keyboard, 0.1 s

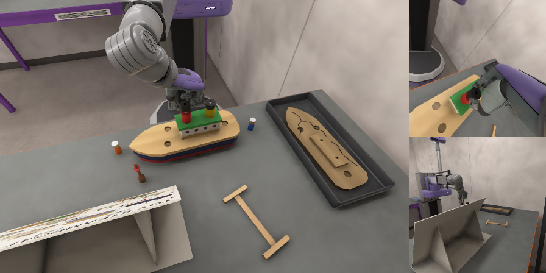R -47 393 422, 0 100 0, 74 0 67, 22, tips 16 29 121, 24 65 123, 6 65 122, -8 29 64, -17 31 56. Base. Camera 574, 1 79 62, 100 -1 0

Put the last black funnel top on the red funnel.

> a1 f3 x15
